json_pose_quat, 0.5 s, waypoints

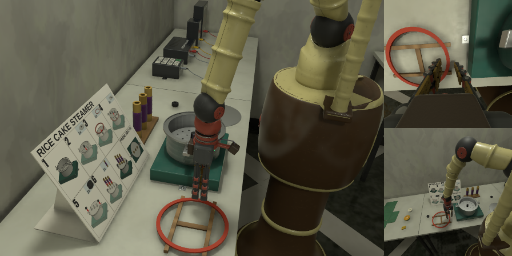R 315 413 62, 0 0 -100, 10 -100 0, 36. Base. Camera 141 1211 760, 22 -83 -51, -95 -30 6
{"arm": {"position": [0.315, 0.413, 0.062], "rotation": [0.001, 0.999, 0.048, 0.000], "gripper": 0.036}, "base": [0.000, 0.000, 0.000]}

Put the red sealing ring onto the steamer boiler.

{"arm": {"position": [0.317, 0.413, 0.031], "rotation": [0.000, 0.999, 0.048, 0.001], "gripper": 0.026}}
